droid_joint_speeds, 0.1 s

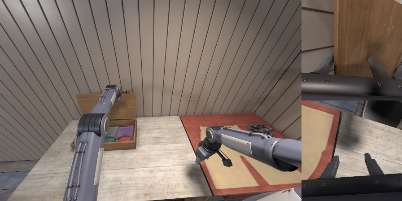R joints 32 3 18 124 -27 50 -17, 320 -317 206, 0 0 -100, -34 94 0, 59. L joints -14 60 -29 35 6 42 88, 819 198 331, 72 0 -69, -69 0 -72, 78. Torso joints 563. Base. Camera 62 -7 796, 83 -6 -56, -8 -100 0

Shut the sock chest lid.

[0.00, 0.01, 0.00, 0.00, 0.00, 0.00, 0.00, 0.46, 0.00, 0.02, 0.00, -0.03, 0.00, 0.01, 0.01, 0.34, 0.000, 0.000, 0.000, 0.00]
